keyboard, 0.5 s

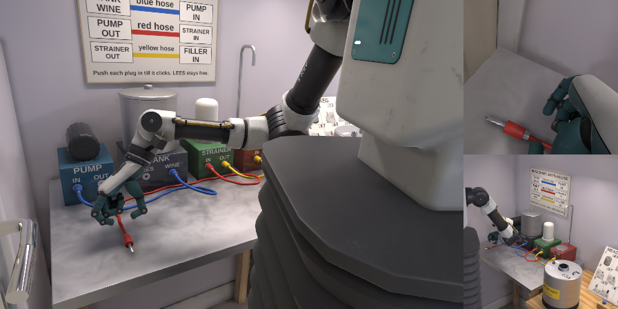R -220 395 570, 20 94 -27, -86 4 -51, 21, tips 17 22 106, 17 72 107, 6 43 74, -10 40 66, -21 39 60. Base. Camera 433, 2 35 93, 100 -6 0

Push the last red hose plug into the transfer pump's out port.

> d10 f23 s14 e1
